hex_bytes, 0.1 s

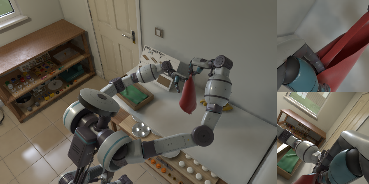R 303 1015 1182, -26 93 27, -65 -37 66, 0, tips 19 48 154, 30 64 155, 6 61 155. L 253 1217 1213, -11 33 -94, -99 1 12, 16, tips 21 -40 153, 30 -76 155, 6 -76 155. Base. Camera 2293, -4 71 71, 100 6 0

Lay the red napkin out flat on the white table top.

800800800800800800FFF8008008008008008008008008008017F9801800800800EAE7F483981A8007F280D80080B80D800800800
